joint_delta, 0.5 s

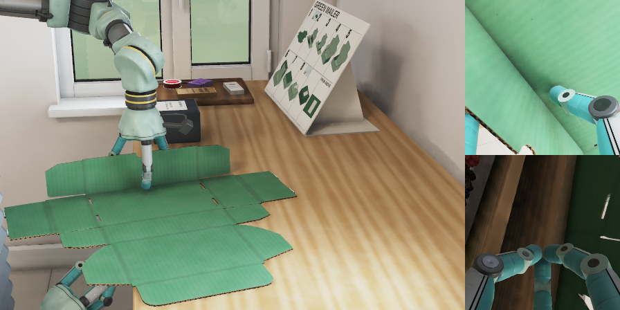R joints 32 37 -107 69 38 98 -44, 436 -163 721, 72 61 35, -26 -23 94, 3, tips 0 -9 147, 8 5 147, -8 5 147. L joints 82 18 -99 91 -127 95 -35, 497 48 804, 0 0 -100, 15 -99 -1, 46, tips 0 17 148, 30 -19 150, -35 -21 146. Torso joints 330. Base. Camera 495 -1341 1355, 12 93 -34, 99 -13 0

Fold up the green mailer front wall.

R500500500500500500500499t500500501i500500500m500500500 L500500500500500500500517t500528505i500501500m500501500 B500500500
